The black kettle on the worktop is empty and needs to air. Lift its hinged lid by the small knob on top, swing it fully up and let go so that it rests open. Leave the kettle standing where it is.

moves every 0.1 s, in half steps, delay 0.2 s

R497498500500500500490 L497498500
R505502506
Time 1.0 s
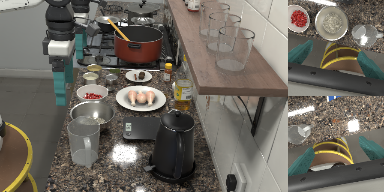C530 R457617448500600500503500400110e374575441 L452630550500600500503500400110e365574548

R516508515500500497481 L497500500
R538516534500498493500
R561524554502496489490
R579530565502496486500
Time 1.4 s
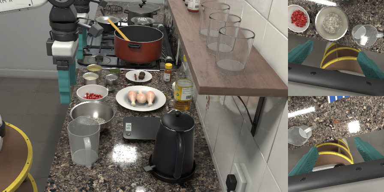C530 R461618450501600500504500400091e375575441 L452630550500600500503500400110e365574548

R585530569502498486490
R583530567502496486500
R583532567502496483491
R585534566503496480500
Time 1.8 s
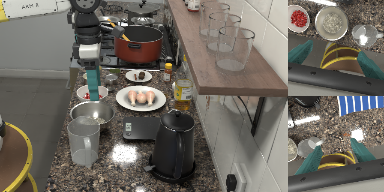C530 R478624464510600501506501400071e385577445 L452631550500600500503500400110e365574548

R585534566503496480490
R585534563503496480500
R587534562503494480500
R589536558503494478500
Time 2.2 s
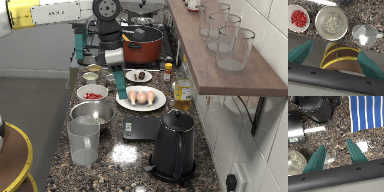C530 R497632479522597503509501400052e397580450 L452631550500600500503500400110e365574548

R591540557502494476500
R586544558504494475500
R583546557504494472500
R577544549504494469500
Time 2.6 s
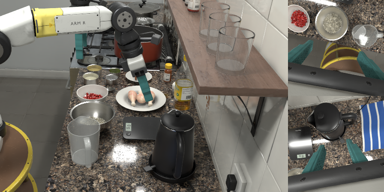C530 R516641492536593506514501401052e408586457 L452631550500600500503500400110e364574548

R566542538504492469500
R545536523503494478500
R526524511502498489500
R512512503501500494500
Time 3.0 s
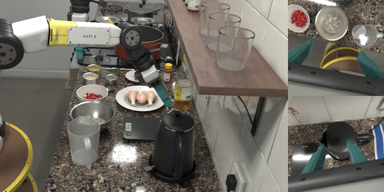C530 R532651502553584510519500402052e414590461 L452631550500600500503500400110e364574548

R503504498
hold
hold
hold
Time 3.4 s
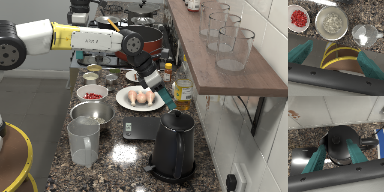C530 R535654503556582511519500402052e415591462 L452631550500600500503500400110e364574548

hold
hold
R496498498
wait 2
R499500498
R504508499
R513518500
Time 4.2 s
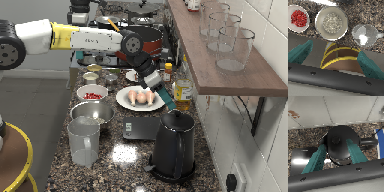C530 R535654503556582511519500402052e415591462 L452631550500600500503500400110e364574548

R521528502
R525536504
R526536505
R522530506
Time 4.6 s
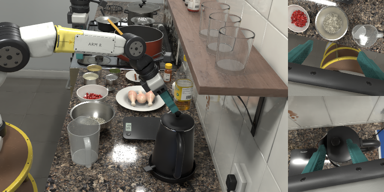C530 R538658503556582511519500402052e418593463 L452631550500600500503500400110e364574548

R515520504
R507512502
R502504499
hold
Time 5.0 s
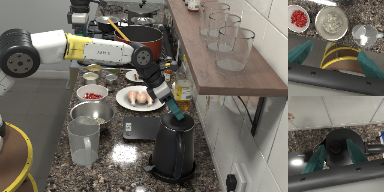C530 R543665505556582511519500402052e423597465 L452631550500600500503500400110e364574548

R497500500
R497500500500500500467
R497498500
hold
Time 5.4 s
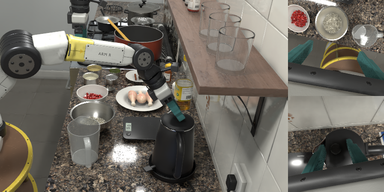C530 R544666505556582511519500402052e424598465 L452631550500600500503500400110e364574548

R497498500
hold
hold
hold
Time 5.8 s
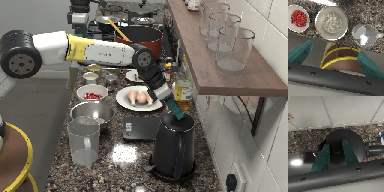C530 R544666505556582511519500402023e424598465 L452631550500600500503500400110e364574548

hold
R497498500500500500495
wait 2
R498494497506500501500
R499490496513500500500
R498484494524500499500
R498478491533500500500
R499476488537500499500
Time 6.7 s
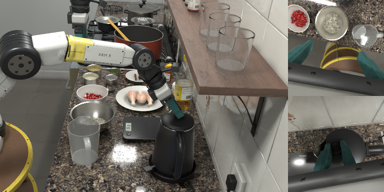C530 R544665505556582515519504402023e424598463 L452631550500600500503500400110e364574548

R498476487537500499500
R496476485536500501500
R497476482536500501500
R497478482538500501500
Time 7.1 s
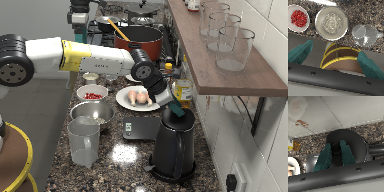C530 R544660503556575536520530407023e423597449 L452631550500600500503500400110e364574548

R496478481538500501500
R496482481536500501500
R497482480536500501500
R496484478538500501500
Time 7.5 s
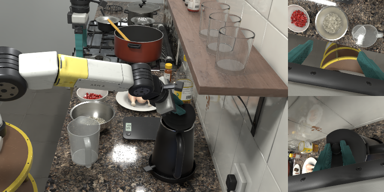C530 R544656499555563555520555419023e423599434 L452631550500600500503500400110e364574548

R496486478538500501500
R496488478537500502500
R496490478537500502500
R498492477538498501500
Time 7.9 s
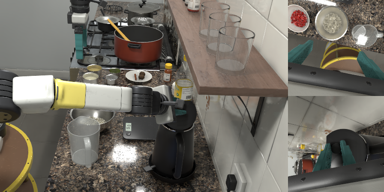C530 R544653495555545570519575437023e424606418 L452630549500600500503500400110e364574548

R498494477538498501500
R496496475538498501500
R496496475536500501500
R497498480531500501500
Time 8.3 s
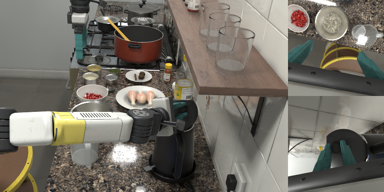C530 R544651491555527579518588457023e425620403 L452630549500600500503500400110e364574548

R495500484524498502500
R494500489516498501500
R496498495508500501500
R496498498503500500500
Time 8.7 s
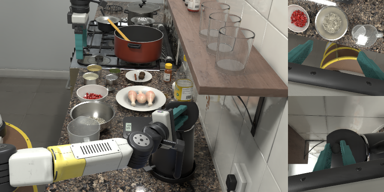C530 R544650485555505584518597483023e426636392 L452630549500600500503500400110e364574548

R497498500
hold
hold
R496498501500500500529
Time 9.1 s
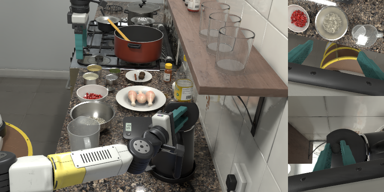C530 R544651484555502584518598487023e427639391 L452630549500600500503500400110e364574548

hold
hold
hold
hold
hold
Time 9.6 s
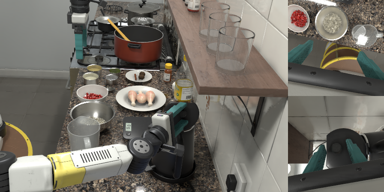C530 R544650484555502584518598487052e427639391 L452630549500600500503500400110e364574548

R497498500
R490496490
R480494473
R463492448
R449488426
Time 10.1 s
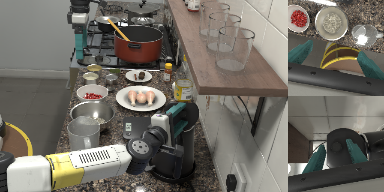C530 R543650482555502584518598487052e426639390 L452631549500600500503500400110e364574548

R442484416
R444484422e439490459
R458488441
R473492465
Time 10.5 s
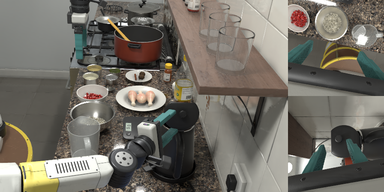C530 R532648466555502583517598486052e414635381 L452630549500600500503500400110e364574548

R488496487
hold
R498498501
hold
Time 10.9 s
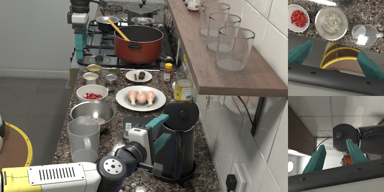C530 R528647459555502584517598487052e407634377 L452630549500600500503500400110e365574548

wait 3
R496498505
hold
R498498504
hold
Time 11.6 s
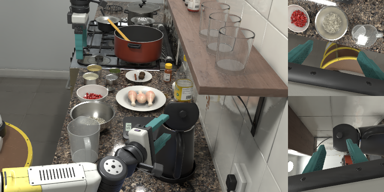C530 R528647459555502584518598487052e407634377 L452630549500600500503500400110e365574548

hold
hold
hold
hold
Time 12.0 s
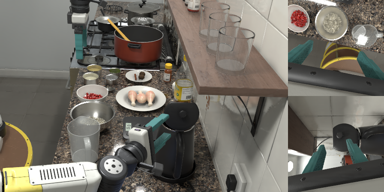C530 R528647460555502584518598487052e407634377 L452630549500600500503500400110e365574548

hold
hold
hold
hold
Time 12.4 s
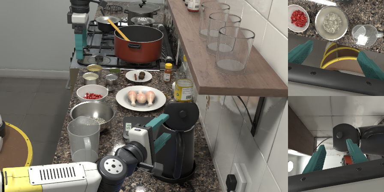C530 R528647460555502584518598487052e407634377 L452630549500600500503500400110e365574548

done
